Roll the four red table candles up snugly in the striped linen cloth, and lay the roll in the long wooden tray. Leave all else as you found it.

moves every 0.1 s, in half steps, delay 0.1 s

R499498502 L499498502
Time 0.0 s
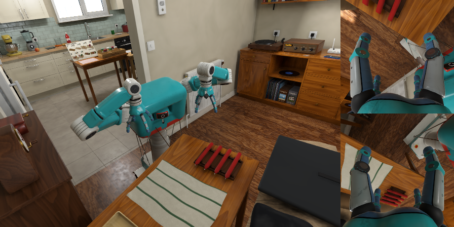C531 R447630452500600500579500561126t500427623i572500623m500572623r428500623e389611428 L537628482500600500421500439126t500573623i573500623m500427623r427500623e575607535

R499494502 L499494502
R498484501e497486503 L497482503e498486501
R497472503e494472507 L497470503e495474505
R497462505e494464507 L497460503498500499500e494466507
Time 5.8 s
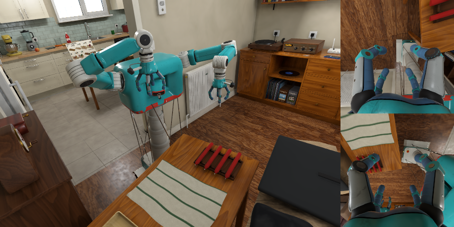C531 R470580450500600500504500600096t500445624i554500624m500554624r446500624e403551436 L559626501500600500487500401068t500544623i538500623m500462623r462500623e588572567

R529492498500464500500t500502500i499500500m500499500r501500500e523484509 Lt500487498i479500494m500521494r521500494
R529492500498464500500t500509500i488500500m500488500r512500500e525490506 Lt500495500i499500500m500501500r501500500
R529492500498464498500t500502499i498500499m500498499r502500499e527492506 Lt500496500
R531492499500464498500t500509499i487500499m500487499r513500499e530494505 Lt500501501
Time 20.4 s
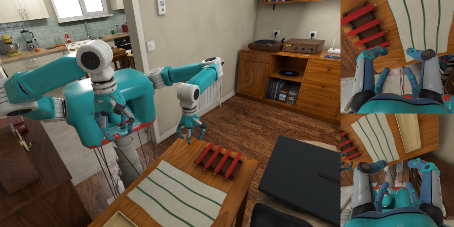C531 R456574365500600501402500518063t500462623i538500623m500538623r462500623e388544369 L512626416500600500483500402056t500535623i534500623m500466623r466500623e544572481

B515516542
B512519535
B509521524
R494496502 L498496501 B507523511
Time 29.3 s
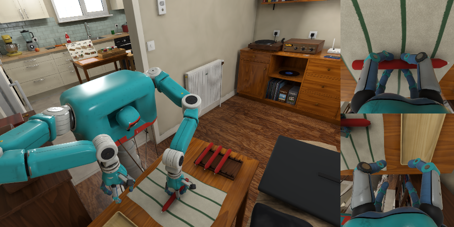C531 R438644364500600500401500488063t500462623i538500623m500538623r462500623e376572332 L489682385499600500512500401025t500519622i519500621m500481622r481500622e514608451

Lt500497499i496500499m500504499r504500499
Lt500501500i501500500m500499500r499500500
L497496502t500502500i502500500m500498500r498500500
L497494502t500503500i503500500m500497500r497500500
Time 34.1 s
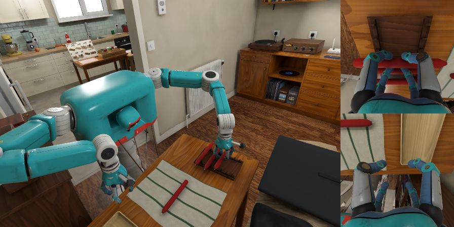C531 R438644364500600500401500488063t500462623i538500623m500538623r462500623e376572332 L551670428501600500513500401028t500521622i521500622m500480622r480500621e545596497

hold
hold
L461496482
L422496462
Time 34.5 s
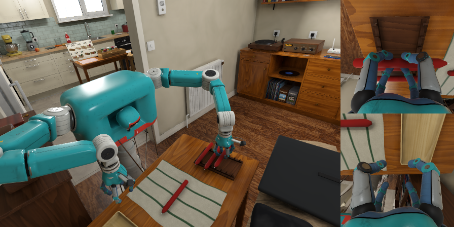C531 R438644364500600500401500488063t500462623i538500623m500538623r462500623e376572332 L551669428501600500513500401028t500521622i521500622m500480622r480500621e545595497

L408498452
L411502449
L413502451
L414498453500502500500e476502435
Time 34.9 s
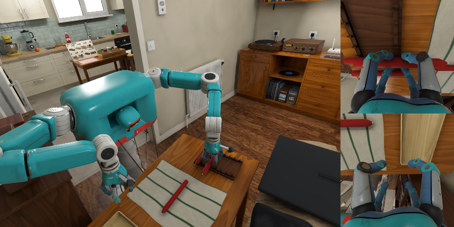C531 R438644364500600500401500488063t500462623i538500623m500538623r462500623e376572332 L533669418501600500513500401028t500521622i521500622m500480622r480500621e542596487

L413496456
L411496457
L411498457
L411498457
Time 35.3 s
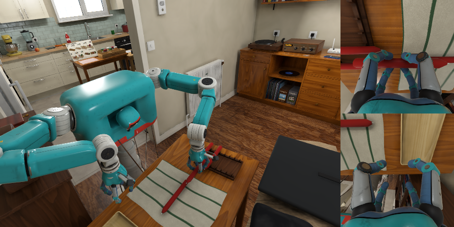C531 R438644364500600500401500488063t500462623i538500623m500538623r462500623e376572332 L514670408501600500512500401028t500521622i521500622m500480622r480500621e537597474

L410498455
L411498457
L417500458
L426504461
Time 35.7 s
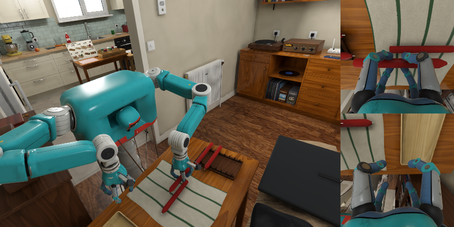C531 R438644364500600500401500488063t500462623i538500623m500538623r462500623e376572332 L494670398501600500512500401028t500521622i521500622m500480622r480500621e527600460

L446516470
L465528482
L483538492
L494540499
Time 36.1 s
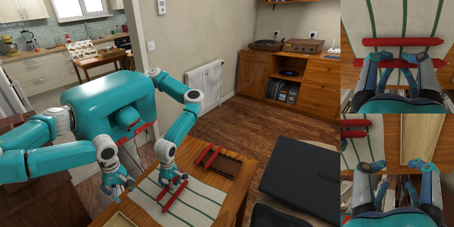C531 R438644364500600500401500488063t500462623i538500623m500538623r462500623e376572332 L482675391501600500512500401028t500521622i521500622m500480622r480500621e517603451

L500530500
L498516501
L498504501
hold
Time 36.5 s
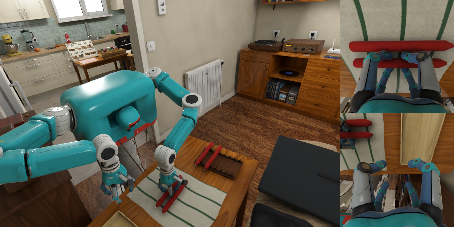C531 R438644364500600500401500488063t500462623i538500623m500538623r462500623e376572332 L481682390501600500512500401028t500521622i521500622m500480622r480500621e515607451

hold
hold
hold
hold
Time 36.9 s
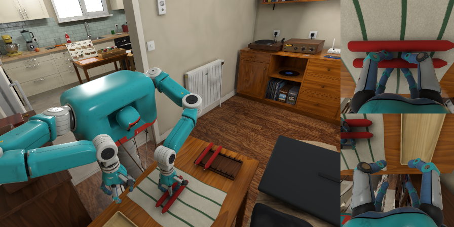C531 R438644364500600500401500488063t500462623i538500623m500538623r462500623e376572332 L481682390501600500512500401028t500521622i521500622m500480622r480500621e515608451

hold
hold
L503498501
L504500502499502503500t500494498i491501497m501508497r507501498
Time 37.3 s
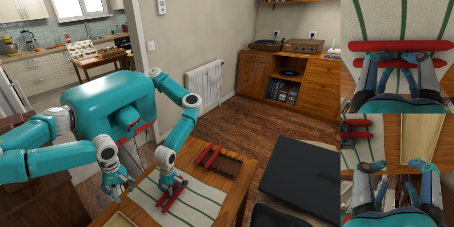C531 R438644364500600500401500488063t500462623i538500623m500538623r462500623e376572332 L481682390501600500512500401028t500521622i521500622m500480622r480500621e515608451

Lt500498499i497500499m500503499r502500499
Lt500501500i501500500m500499500r499500500
Lt500502500i502500500m500498500r498500500
Lt500503500i503500500m500497500r497500500
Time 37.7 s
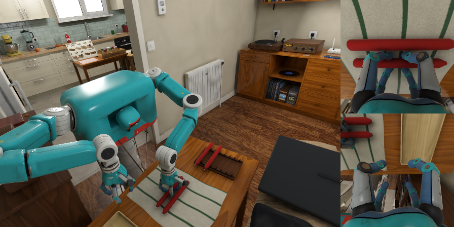C531 R438644364500600500401500488063t500462623i538500623m500538623r462500623e376572332 L482683391499600500511500401030t500522622i522500622m500479622r479500622e516608452

Lt500503500i503500500m500497500r497500500
hold
Lm500498500r498500500
L498498501t500501500i502500500m500497500r497500500
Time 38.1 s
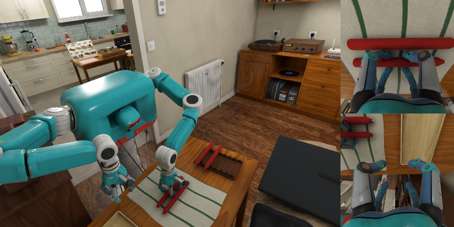C531 R438644364500600500401500488063t500462623i538500623m500538623r462500623e376572332 L482683391499600500511500401037t500526623i525500623m500476622r476500622e516608452

Lt500502501r497500501
L498492504i502500501m500498501
L498474504m500498501r498500501
L501454502t500504500i505500501m500495501r495500501
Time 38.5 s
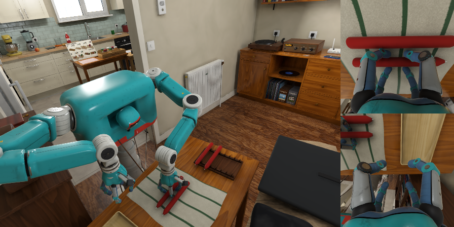C531 R438644364500600500401500488063t500462623i538500623m500538623r462500623e376572332 L482683391499600500511500401041t500528623i527500623m500473623r473500623e516608452

L511442510t500506500i507500500m500493500r493500500
L527444523
L549460540t500503500
L569480553502498499500
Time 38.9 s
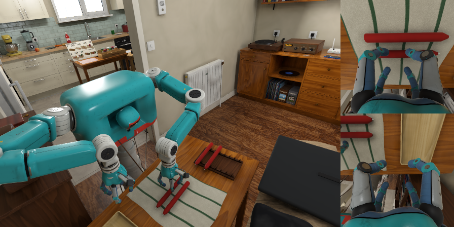C531 R438644364500600500401500488063t500462623i538500623m500538623r462500623e376572332 L485672393500600499511500401052t500533623i533500623m500467623r467500623e521602454

L582492562
L587494563500498500500
L585492564
L583490564
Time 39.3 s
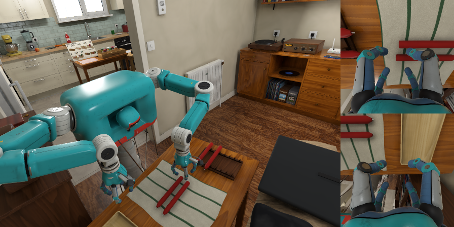C531 R438644364500600500401500488063t500462623i538500623m500538623r462500623e376572332 L502670406500600500513500401055t500534623i535500623m500465623r466500623e534598469

L583490564
L583490564500498500500
L585490564
L586490566502498499500
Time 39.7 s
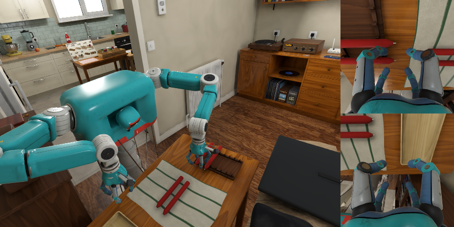C531 R438644364500600500401500488063t500462623i538500623m500538623r462500623e376572332 L521668420500600499514499401055t500534623i535500623m500465623r466500623e542596487

L586492569
L580494563500498500500
L549496540
hold
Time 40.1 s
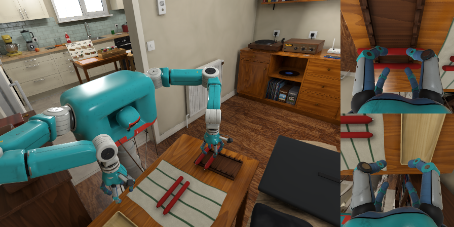C531 R438644364500600500401500488063t500462623i538500623m500538623r462500623e376572332 L539667434500600500515500401055t500534623i535500623m500465623r466500623e546593504

hold
L498496501
L499500503
L498520501500502500500e499506491
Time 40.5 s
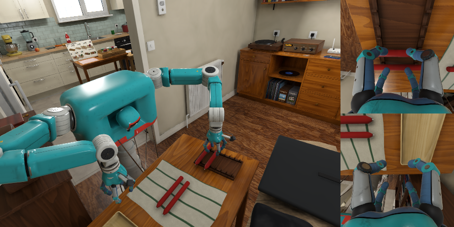C531 R438644364500600500401500488063t500462623i538500623m500538623r462500623e376572332 L541667436500600500515500401055t500534623i535500623m500465623r466500623e546593505

L497542499502504499500
L497548499
L497544502
L497524502
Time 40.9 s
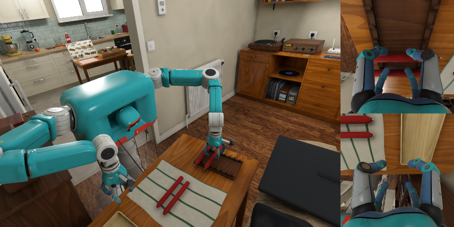C531 R438644364500600500401500488063t500462623i538500623m500538623r462500623e376572332 L541675436500600501513501401055t500534623i535500623m500465623r466500623e546596503

hold
hold
Lt500495500i495500500m500504500r504500500
Lt500487500i488500500m500512500r512500500
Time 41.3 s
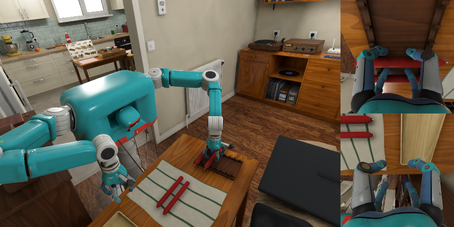C531 R438644364500600500401500488063t500462623i538500623m500538623r462500623e376572332 L541679436500600501513501401055t500534623i534500623m500465623r466500623e546598503

Lt500487500i488500500m500512500
Lt500494500i492500500m500511500r511500500
Lt500496500i494500500m500506500r505500500
Lt500496498i496500498m500504498r503500498
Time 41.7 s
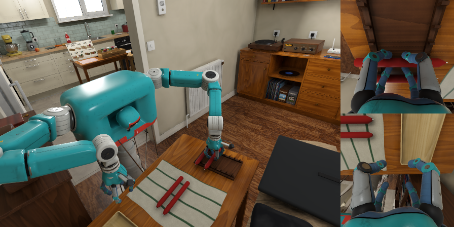C531 R438644364500600500401500488063t500462623i538500623m500538623r462500623e376572332 L541679436500600501513500401032t500522624i523500624m500477624r477500623e546598503

Lt500490496i489500495m500510495r510500495
Lt500486494i483500492m500516492r516500492
Lt500486493i483500492m500517492r517500492
Lm500517492
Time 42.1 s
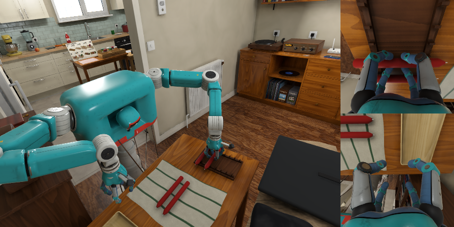C531 R438644364500600500401500488063t500462623i538500623m500538623r462500623e376572332 L541679436500600501513500401028t500520623i520500622m500479622r479500622e546598503

L500494500
L501484502
L501468502
L499452503
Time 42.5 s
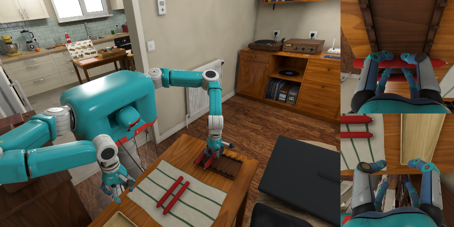C531 R438644364500600500401500488063t500462623i538500623m500538623r462500623e376572332 L541677436500600501513500401027t500519623i520500622m500479622r479500622e546598503

L497444502
L498460501
hold
hold
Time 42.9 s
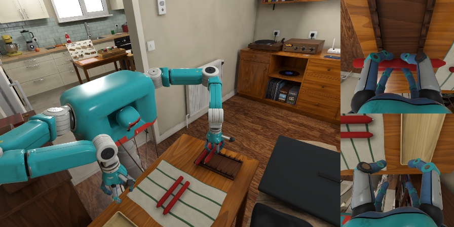C531 R438644364500600500401500488063t500462623i538500623m500538623r462500623e376572332 L541669436500600500513500401027t500519623i520500622m500479622r479500622e546593505

L463498478
L427498456
L415498447
L414498450
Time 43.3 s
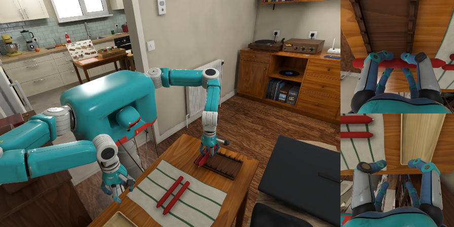C531 R438644364500600500401500488063t500462623i538500623m500538623r462500623e376572332 L531669430500600500513500401027t500519623i520500622m500479622r479500622e545594499

L413498448
L412494447e475504423
Re501492502 L410494448500502500500i485501493r516501493
L411496449i485501493r516501493
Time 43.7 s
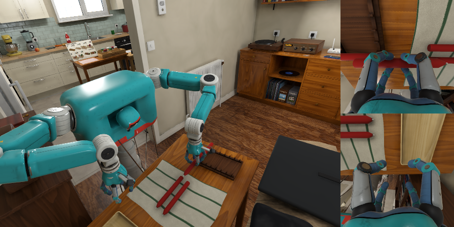C531 R438644364500600500401500488063t500462623i538500623m500538623r462500623e376572332 L512669418500600501513501401027t500519622i520500622m500479622r479500622e541596484

L417496451i485501493r516501493
L419496450498500501500i485501493r516501493
L419496450i485501493r516501493
L417496451i485501493m499516493r516501493
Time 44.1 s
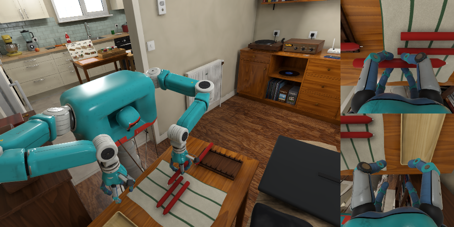C531 R438644364500600500401500488063t500462623i538500623m500538623r462500623e376571332 L494669407500600500513500401027t500519623i520500622m500479622r479500622e533598468

L421500453i485501493m499516493r516502493
L429508459i485502493m499516493r516502493
L450520473i485502493m499516493r516502493
L470530483i485502493m499516493r516502493
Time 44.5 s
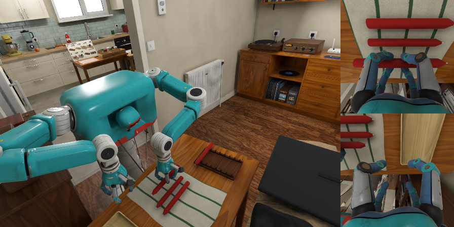C531 R438644364500600500401500488063t500462623i538500623m500538623r462500623e376571332 L478671397500600501512501401027t500519622i520500622m500479622r479500622e521601454

L487538491i485502493m499516493r516502493
L497538499i485502493m499516493r516502493
L499530503i485502493m499516493r516502493
L499518503i485502493m499516493r516502493
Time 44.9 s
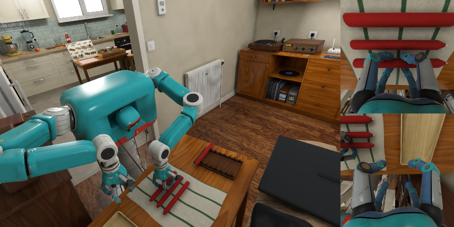C531 R438644364500600500401500488063t500462623i538500623m500538623r462500623e376571332 L475680395500600501513501401027t500519622i520500622m500479622r479500622e516606451

Li485502493m499516493r516502493
L498498501500502500500i485502493m499516493r516502493
Li485502493m499516493r516502493
Li485502493m499516493r516502493
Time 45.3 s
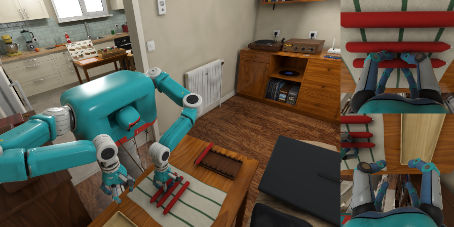C531 R438644364500600500401500488063t500462623i538500623m500538623r462500623e376571332 L475682395500600500512500401027t500519622i520500622m500479622r479500622e516608452

Li485502493m499516493r516502493
L499500503i485502493m499516493r516502493
L499502503t500490496i488502495m499512495r512502495
L498500504t500497499i496501499m500504499r504501499
L498498504497500499500t500501500i501500500m500499500r499500500
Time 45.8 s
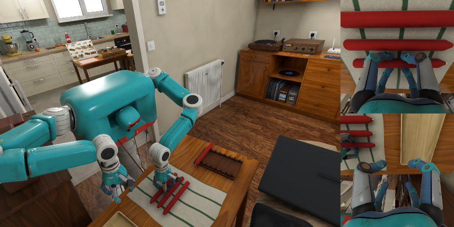C531 R438644364500600500401500488063t500462623i538500623m500538623r462500623e376571332 L475682396500600500512500401027t500519623i520500622m500479622r479500622e516608452

L498496504t500502500i502500500m500498500r498500500
L497492502t500503500i503500500m500497500r497500500
L498472501t500504500i504500500m500496500r496500500
L501456502t500504500i504500500m500496500r496500500
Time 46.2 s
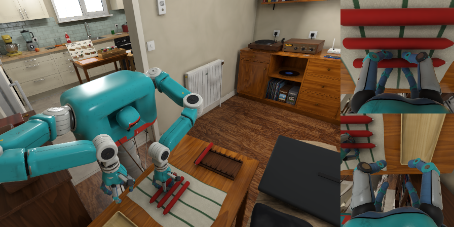C531 R438644364500600500401500488063t500462623i538500623m500538623r462500623e376571332 L475682396500600499512499401034t500523623i523500623m500476623r476500622e516608452

L510464496t500512499i512500500m500488500r488500500
L517482489t500519500i519500501m500481501r481500501
L521492484t500524500i525500500m500475500r475500500
L523494483t500526500i528500500m500473500r472500500
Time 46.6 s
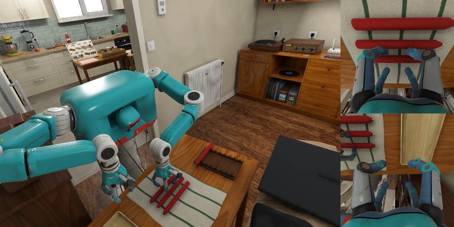C531 R438644364500600500401500488063t500462623i538500623m500538623r462500623e376571332 L478676395500600499512499401064t500539623i537500623m500462623r462500623e518604452

L521492484t500527500i528500500m500472500r471500500
L518490484t500522500i523500500m500478500r478500500
L512492490i514500499m500487499r488500499
Lt500505499
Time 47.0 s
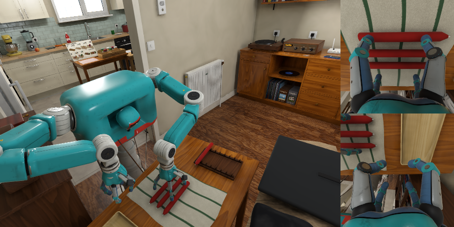C531 R438644364500600500401500488063t500462623i538500623m500538623r462500623e376571332 L482675391500600499512499401126t500571624i570500624m500430624r429500624e518604452

hold
hold
L507498493509498511500
L516496485517498520500
